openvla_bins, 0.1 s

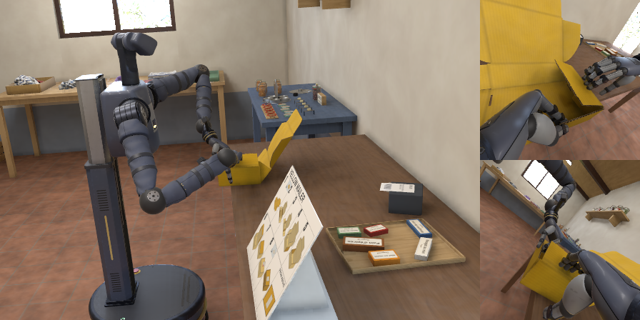R -37 45 2018, 13 66 74, 2 -74 67, 82, tips 15 -2 125, 20 94 126, 4 95 125, -13 96 122, -28 96 107. L -90 19 2158, -13 87 -47, -99 -11 7, 0, tips 16 -37 124, 21 -48 125, 6 -50 125, -12 -51 120, -26 -49 109. Base. Camera 1517, -6 -95 -31

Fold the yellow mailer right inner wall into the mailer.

128 128 128 128 128 128 208 128 128 128 128 128 128 128 128 128 128 128 128 128 128 128 128 128 128 128 128 128 2 128 128 128 128 128 128 128 128 128 128 128 128 128 128 128 128 128 128
